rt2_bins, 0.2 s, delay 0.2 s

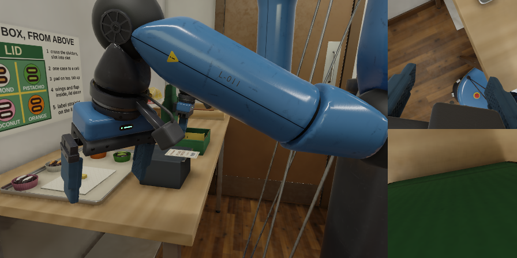R 303 -436 852, 14 -4 -99, -26 -97 0, 1. L 425 135 933, 22 -27 -94, -76 -64 0, 94. Base. Camera 324 482 1100, -7 -97 -24, -100 7 3

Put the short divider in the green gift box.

0 128 128 126 128 128 128 255 128 128 128 128 128 128 0 128 128 128
